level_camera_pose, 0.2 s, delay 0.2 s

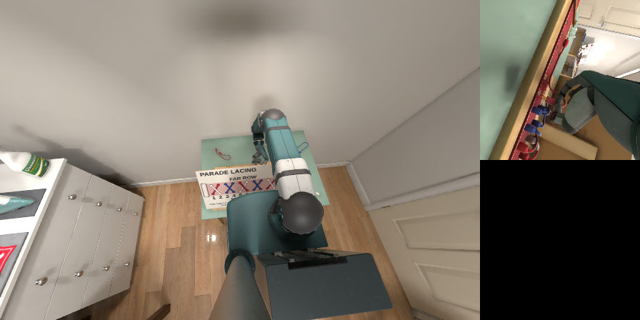R 100 900 406, -50 52 -69, 81 0 -58, 0, tips 18 35 106, 21 49 108, 6 45 65. Base. Head -6 63. Camera 965, 0 89 45, 100 0 0
R525725351450552431581500442000t500500500i500500500m500500500 B500500500 E500500

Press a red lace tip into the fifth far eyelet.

R526727349450552431581500441000t500504498i499495496
